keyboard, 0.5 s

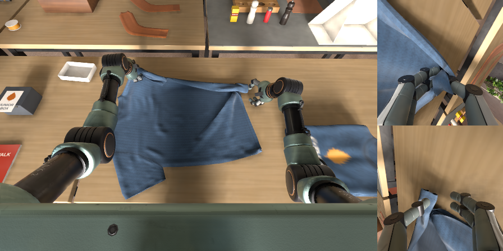R 301 653 547, -17 80 58, 29 60 -74, 39, tips 0 -28 145, 12 27 147, -12 27 147. L -244 614 648, 6 77 64, -27 -60 75, 0, tips 0 5 142, 12 -8 145, -12 -7 145. Base. Head 0 60. Camera 1471, 0 87 49, 100 0 0

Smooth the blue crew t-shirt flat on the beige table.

R> a11 f6 w12 j1
